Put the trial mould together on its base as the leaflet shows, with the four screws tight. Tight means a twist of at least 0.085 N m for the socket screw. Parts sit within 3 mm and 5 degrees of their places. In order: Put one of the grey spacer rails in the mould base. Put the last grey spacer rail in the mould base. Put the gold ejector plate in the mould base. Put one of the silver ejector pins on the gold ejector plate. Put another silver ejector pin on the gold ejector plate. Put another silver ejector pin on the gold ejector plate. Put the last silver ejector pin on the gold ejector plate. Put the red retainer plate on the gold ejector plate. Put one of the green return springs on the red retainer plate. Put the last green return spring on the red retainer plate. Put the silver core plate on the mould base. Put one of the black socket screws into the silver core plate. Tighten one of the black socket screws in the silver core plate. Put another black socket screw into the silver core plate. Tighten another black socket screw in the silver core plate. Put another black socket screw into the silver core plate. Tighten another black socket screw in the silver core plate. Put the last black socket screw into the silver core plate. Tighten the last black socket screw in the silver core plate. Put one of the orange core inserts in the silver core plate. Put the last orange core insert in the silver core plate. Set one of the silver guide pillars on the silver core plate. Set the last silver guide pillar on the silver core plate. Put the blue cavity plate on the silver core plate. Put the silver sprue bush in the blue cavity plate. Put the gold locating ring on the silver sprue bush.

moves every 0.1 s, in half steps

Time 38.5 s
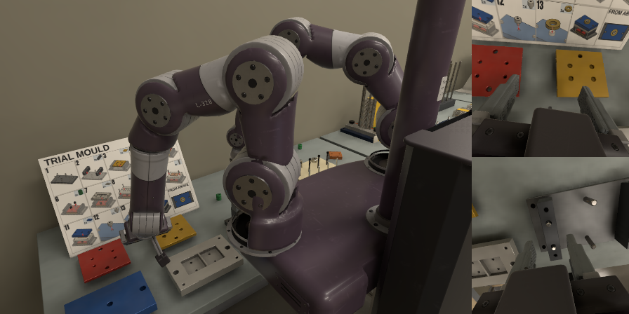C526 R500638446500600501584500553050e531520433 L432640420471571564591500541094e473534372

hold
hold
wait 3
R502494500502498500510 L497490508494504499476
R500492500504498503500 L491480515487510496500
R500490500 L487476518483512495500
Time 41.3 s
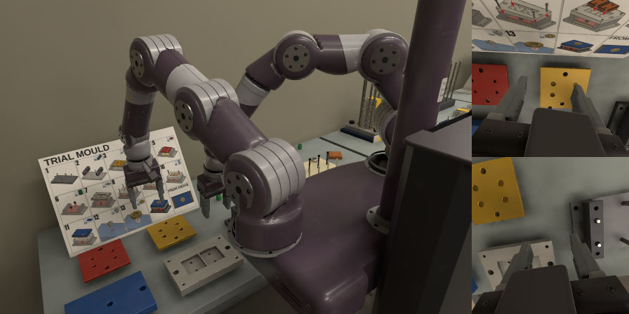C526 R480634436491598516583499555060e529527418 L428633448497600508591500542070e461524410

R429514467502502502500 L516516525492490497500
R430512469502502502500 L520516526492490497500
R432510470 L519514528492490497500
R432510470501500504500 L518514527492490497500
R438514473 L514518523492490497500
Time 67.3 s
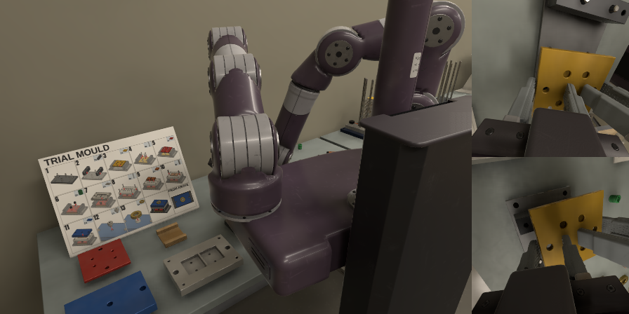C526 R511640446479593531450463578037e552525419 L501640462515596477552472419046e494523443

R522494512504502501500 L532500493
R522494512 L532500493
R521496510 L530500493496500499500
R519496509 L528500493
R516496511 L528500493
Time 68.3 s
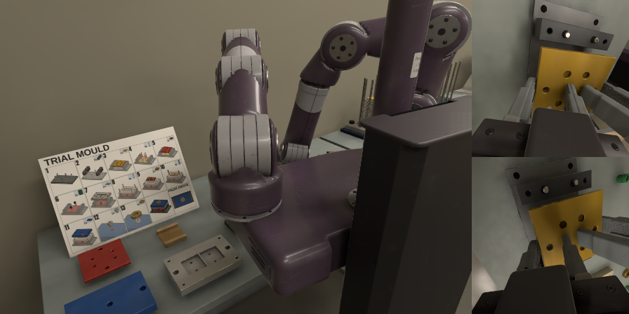C526 R522641448480593531450463578037e556522421 L511642464514596477552473419046e502525444

R497508508 L508512487
R493506505 L504512487
R493504505 L504510487
L504506489
hold
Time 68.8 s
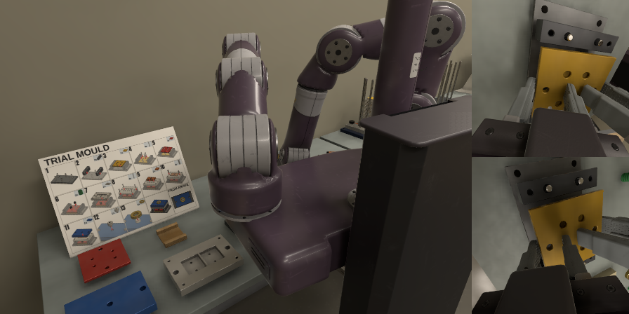C526 R522644448480593531450463578037e554524422 L512644464515596477552472419046e503527445

hold
R493500505505500505500 L504502487498500500500
R491504505 L502506486
R491502505 L502506486
R493500505506502503500e489502502 L504504487
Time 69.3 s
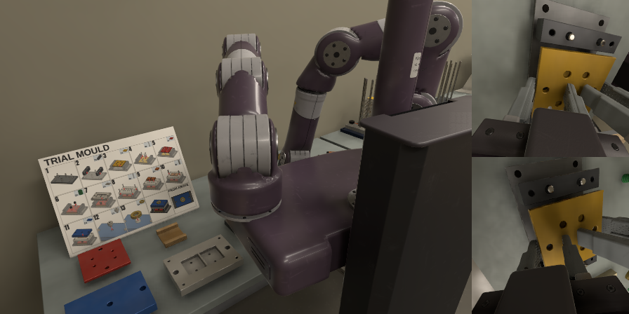C526 R522645448479592532450462578037e553525422 L511645464514596477552473419046e503528445

R493500505 L504504487
R493500505 L504504487
R493502507e491504505 L504506487e500506500
R493502507 L504506489
hold
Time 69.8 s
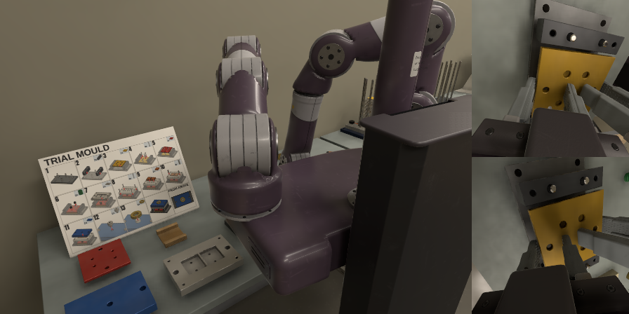C526 R522647448479592533451461578037e551526422 L512647464514596477552473419046e503529446

hold
hold
R493500505 L504506487
R493506505e491508505 L504512487
R493508505 L504514489
R493508505 L504514489
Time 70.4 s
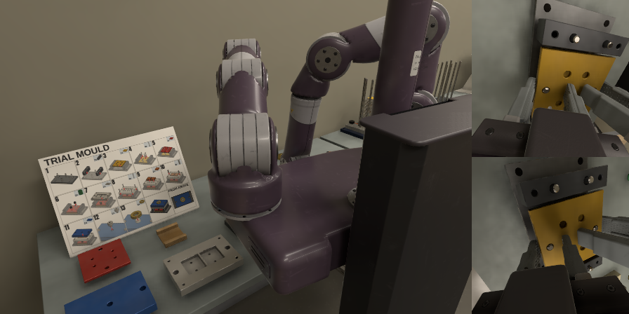C526 R522649448479592533451461578037e549528423 L512649464514596477552473419046e503531446

R491508505e487510506 L504512487e502510500
R491508505 L504512487
R491508506 L504512487
R491506506e489510506 L504514487
R493506507 L502514486
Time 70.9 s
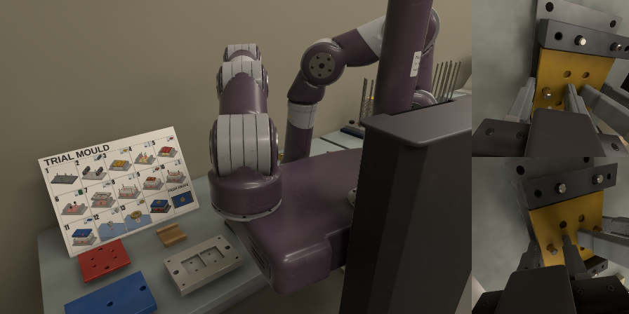C526 R522652448479592533451461578037e547531424 L512652464514596478552473419046e503534447

R491508506 L502514486
R493510507e489514504 L504514487
R491506505 L505512485
R491502505
L504502487
hold
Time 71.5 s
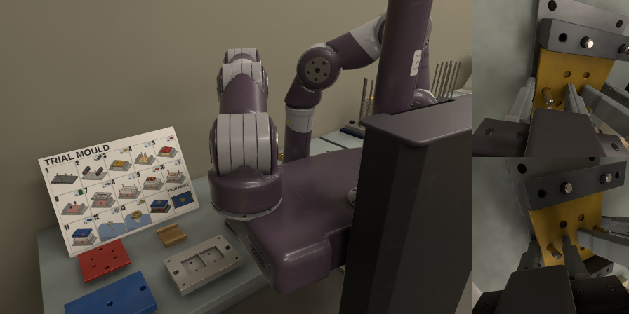C526 R522655448479592533451461578037e545533424 L512655464514596478552473419047e503536448

hold
R493500503502500502500e491502505 L504500489498500500500e500504498
R496502501 L503500492
R498502500 L501500494
R498502500502500500500e489504502 L501500496500500500500e498504500
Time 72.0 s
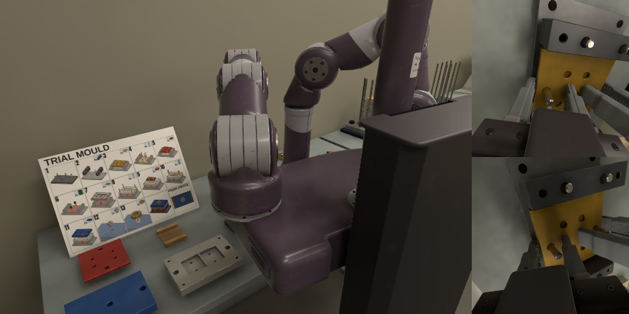C526 R522655448479592532451461578036e544533425 L512655464514596477552473419046e503536448

R500502498 Le497500508
R501504496 L500500498
hold
L500498500
hold
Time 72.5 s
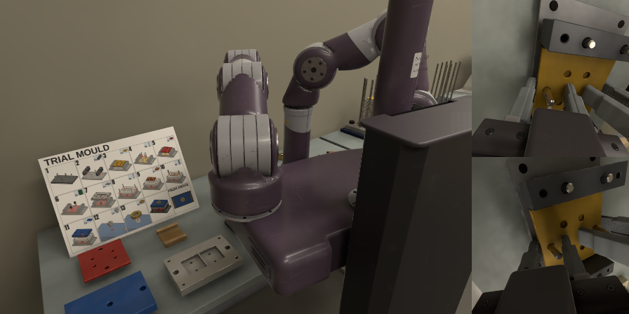C526 R522655448479592533451461578036e543533425 L511655464514596478552474419045e503537447

hold
R500502498
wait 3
L498500498
hold
hold
R500496498500500500508 L501494496500500500507
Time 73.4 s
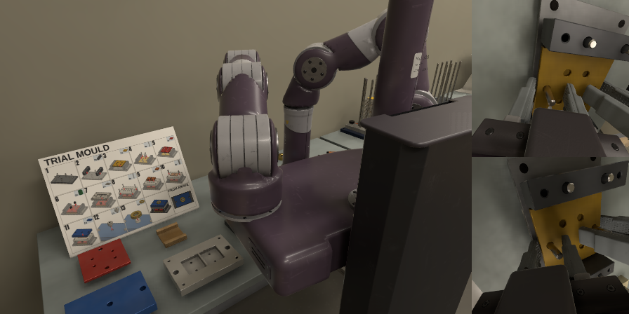C526 R522655448479592533451461578035e543533425 L511655464514596478552474419045e503537447

R498490500 L501486496
R498486502 L501482496
R500480500 L501482496
R500464498 L501466496
R500448498 L500448498
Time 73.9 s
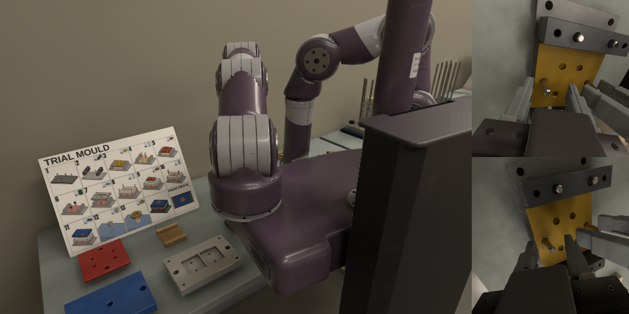C526 R522649448479592532451461578043e544528425 L511649464514596478552474419052e503532446

R500442498 L500440498
R505444505500502498500 L498442500
R522458526501512496500 L479454494
R542472548499522492500 L456470486
R553478558500526488500 L447478480
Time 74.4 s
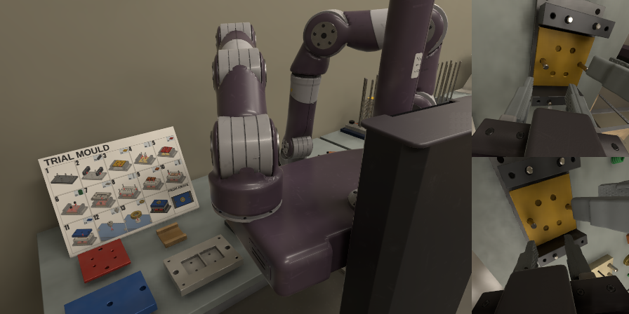C526 R527638454486593534457464583043e548517427 L505637462514597478552474419052e499521442

R555478558500528488500 L445478478
R555480558502528488500 L447478479
R553480558502528488481 L447480477500500500493
R542484552499530492500 L444486474
R528490548497532495500 L440496473
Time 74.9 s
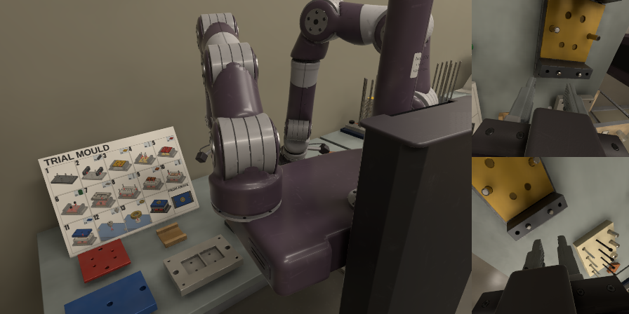C526 R539633469502594534477468592024e549511439 L491633456515596478552474419045e489516438

R520494546496532497500 L438500471
R518494546496530499500 L438500471
R520494546494530499500 L438500471
R520492546496532499500 L436500471
R521492544496532499500 L436500471
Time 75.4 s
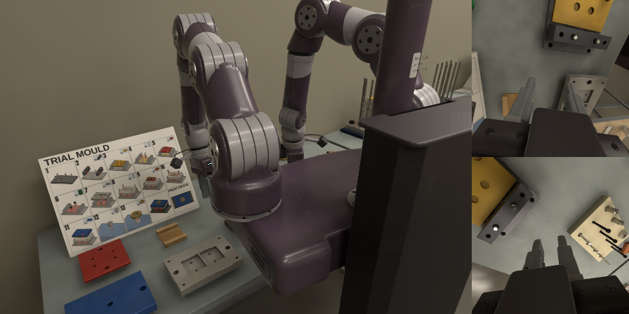C526 R544632482511596527504472596024e549509452 L474633449515596478552474419045e477515434

R521494544496530499500 L438502469
R518494546496530499500 L440500469
R516492546496530499500 L440498471
R517492544496532499500 L440498473
R519496542496532499500 L444500474
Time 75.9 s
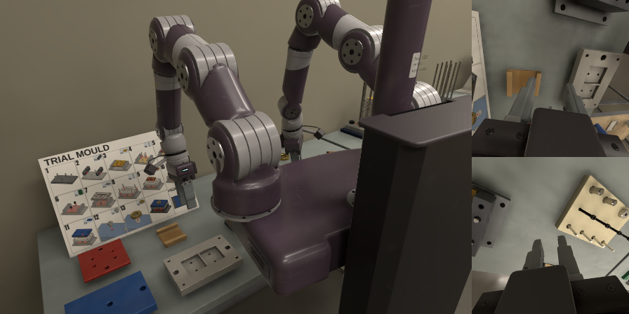C526 R549630494518597518530477592024e551509462 L457634442515596478552473419045e466516429

R519504532495530505500 L467500482
R522510522494528509500 L487500492
R524514516496526511500
R524514514496526511500
R524514516496528510500
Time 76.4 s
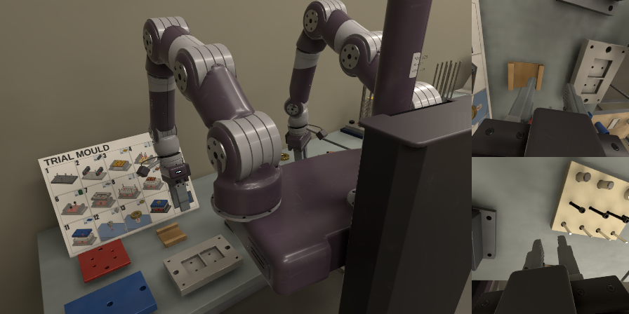C526 R554634500514599509554485583024e557512469 L454634441514596478552474419045e463516427

R521512518496528510500
R522512516496526510500
R524512516496528511500
R524514516496528511500
R522514516496526511500
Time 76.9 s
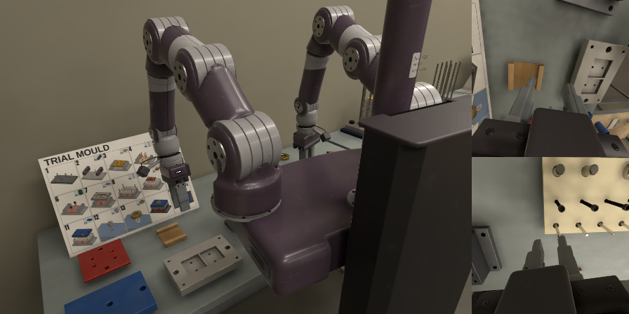C526 R560638505506600502574494567024e565516475 L454634441514596478552474419045e463516427

R522514516496526511500
R520512516498526510500
R513508508499516506500
hold
hold
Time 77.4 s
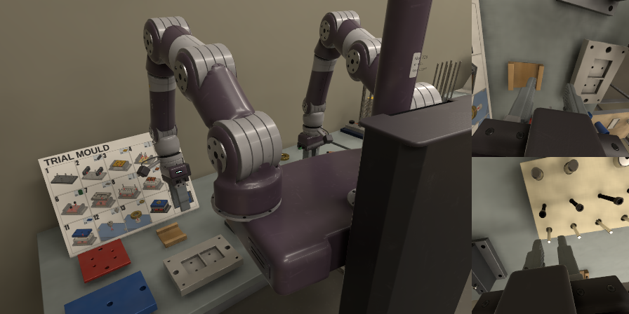C526 R563640507500600500583500555024e570519478 L454634441514596478552474419045e463516427

R500498498
R500500498500500500492
R500512498
R500526498
R500534498
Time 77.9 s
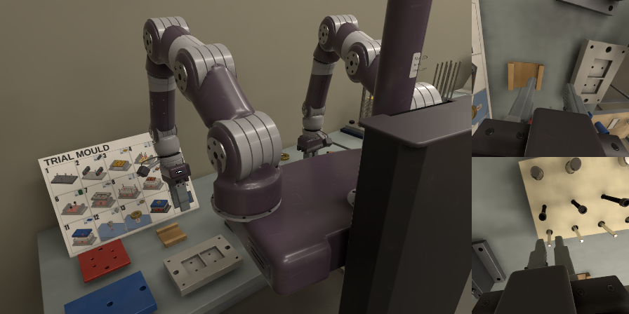C526 R563644507500600500583500555016e570522480 L454634441514596478552474419045e463516427

R500530498
R501518496
hold
hold
hold
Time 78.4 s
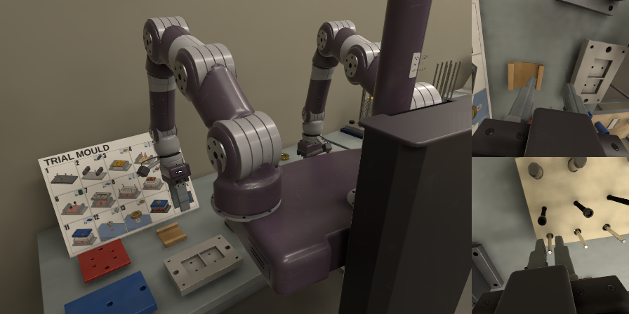C526 R563647507500600500583500555016e569525481 L454634441514596478552474419045e463516427

R500498500500500500496
hold
R500498498500500500497
hold
R500498498500500500497
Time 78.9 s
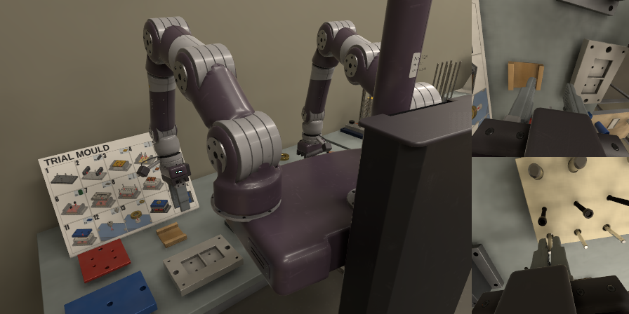C526 R563647507500600500583500555005e569525481 L454634441514596478552474419045e463516427

hold
hold
hold
R502488498
R502476498
R502462498
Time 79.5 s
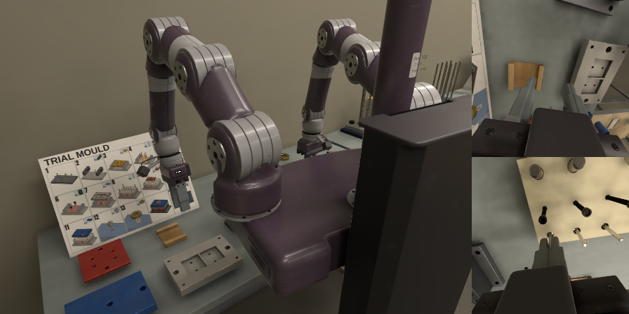C526 R563645507500600500583500555005e570524480 L454634441514596478552474419045e463516427

R501450496
R497434493
R490428486
R471436469
R450454449
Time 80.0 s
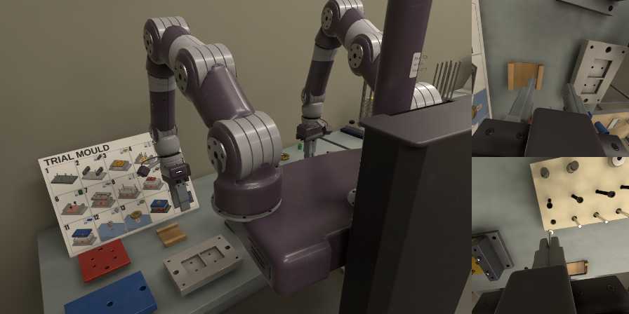C526 R560630504500600500583500555005e569510473 L455634441514596478552474419045e463516427

R441478441
R439494441
R440498439
R439498441
R440500435
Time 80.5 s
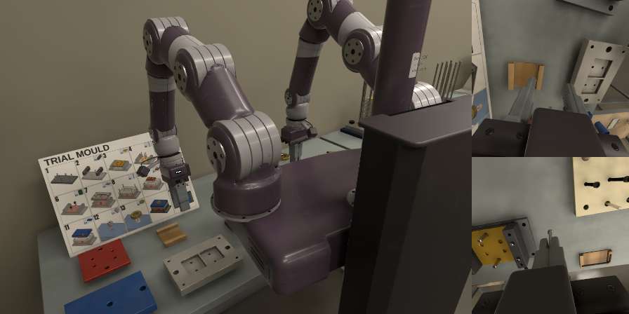C526 R544627489501600500583499555005e558506464 L454634441514596478552474419045e463516427

R438500434
R436500434
R436500436
R436502438
R438504438
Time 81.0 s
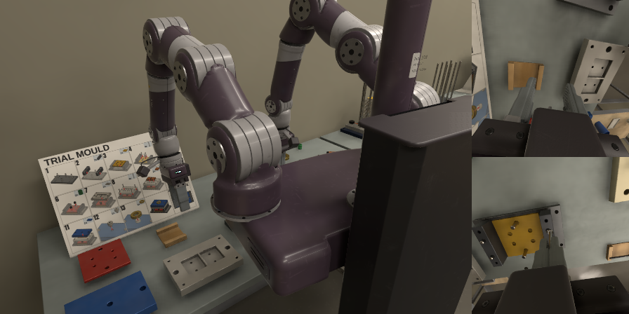C526 R528627473501600500583499555005e545505454 L454634441514596478552474419045e463516427

R443506445
R448508450
R451510455
R453514455
R456530460
